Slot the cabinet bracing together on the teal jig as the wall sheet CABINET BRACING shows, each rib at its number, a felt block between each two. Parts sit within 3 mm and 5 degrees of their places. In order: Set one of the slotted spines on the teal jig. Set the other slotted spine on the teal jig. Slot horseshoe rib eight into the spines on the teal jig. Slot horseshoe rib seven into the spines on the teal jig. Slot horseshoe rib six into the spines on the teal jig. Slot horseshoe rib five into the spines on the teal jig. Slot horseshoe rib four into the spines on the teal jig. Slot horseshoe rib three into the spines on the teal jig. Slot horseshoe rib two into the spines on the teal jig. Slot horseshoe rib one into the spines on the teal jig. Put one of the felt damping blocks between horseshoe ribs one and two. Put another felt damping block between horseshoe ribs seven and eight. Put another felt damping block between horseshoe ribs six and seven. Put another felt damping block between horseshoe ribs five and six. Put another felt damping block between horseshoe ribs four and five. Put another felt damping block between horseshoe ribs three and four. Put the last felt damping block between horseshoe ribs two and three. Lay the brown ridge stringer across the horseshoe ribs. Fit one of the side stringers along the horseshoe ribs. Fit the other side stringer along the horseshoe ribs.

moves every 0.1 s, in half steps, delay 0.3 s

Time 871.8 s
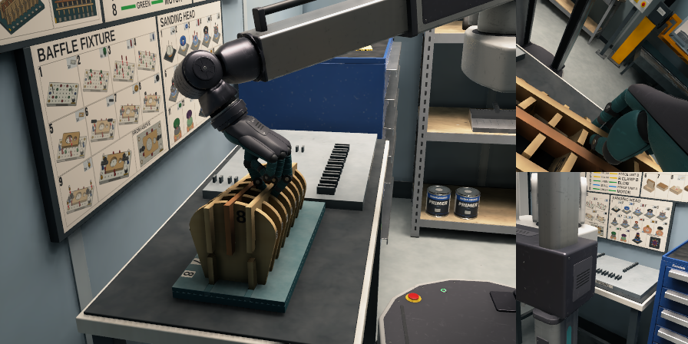C521 R499593469500600503597501474006t515536623i524557622m506557624r492529564l483531556e493539484

Ri500502501m500502500r501500500
Rt500497499i500504501m500504500r501500500
Ri500503501
Ri500501500
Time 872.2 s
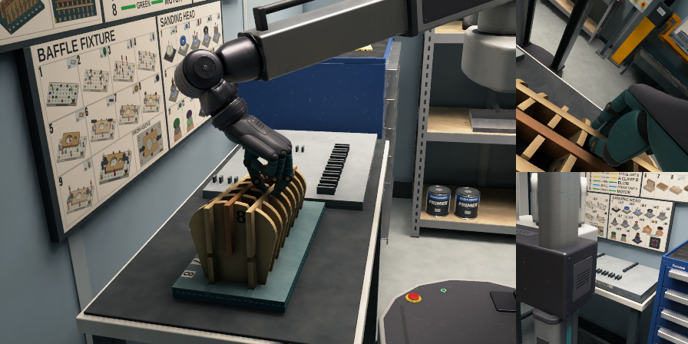C521 R500593469500600503597501474009t515534622i523558622m506558624r492529564l483531557e493539483

R499496502t501500500m500502499r499500503l500500502
R499490502t500501500i500501500l500500508
R499484502r499501509l500499508
R498478504t499499500i500503500m501502500l500500505
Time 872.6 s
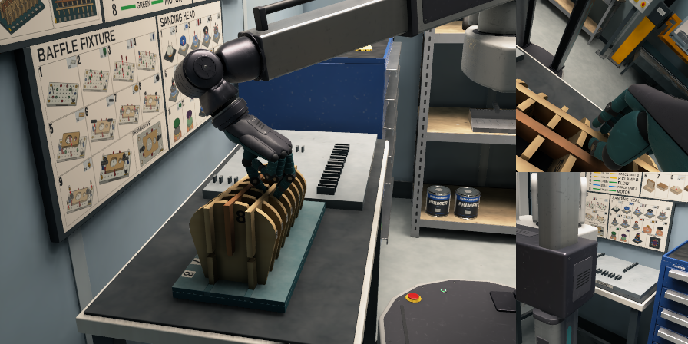C521 R500593469500600503597501474015t515532622i523561622m506562623r493529565l483531557e493539483

R498468504r499502506
R499462502t500498500i500503500m500502500r499501503l500501502
R500460504t500495500i500505500m500505500r500501503l499502506
R499460508t500498500i500502500m500502500
